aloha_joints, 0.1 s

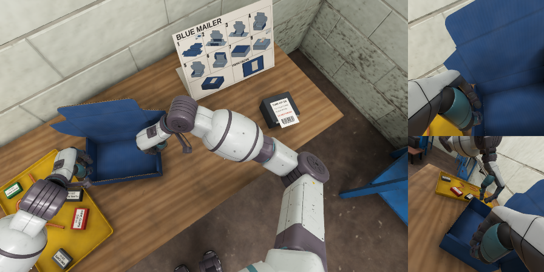R joints 57 42 -35 118 73 -78 -24, 592 -101 114, 1 3 -100, 26 96 3, 0, tips 21 47 153, 30 65 155, 6 65 155. L joints 60 48 -46 129 31 -83 62, 632 140 122, 5 -13 -99, -100 -1 -5, 8, tips 21 -43 153, 30 -72 154, 6 -72 154. Torso joints 467. Base. Camera 286 -161 978, 30 -13 -94, -41 -91 0
[1.053, 0.843, -0.811, 2.248, 0.536, -1.443, 1.089, 0.07, 0.021, -0.043, 0.153, 0.030, -0.072, 0.154, 0.006, -0.072, 0.154, 0.995, 0.737, -0.618, 2.064, 1.277, -1.356, -0.420, 0.00, 0.021, 0.047, 0.153, 0.030, 0.065, 0.155, 0.006, 0.065, 0.155, 0.467, 0.000, 0.000, 0.000]

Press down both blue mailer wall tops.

[1.116, 0.774, -0.866, 2.177, 0.439, -1.581, 1.084, 0.00, 0.021, -0.044, 0.153, 0.030, -0.070, 0.154, 0.006, -0.070, 0.154, 0.994, 0.737, -0.617, 2.065, 1.278, -1.354, -0.420, 0.00, 0.021, 0.051, 0.152, 0.030, 0.062, 0.154, 0.006, 0.064, 0.154, 0.467, 0.000, 0.000, 0.000]
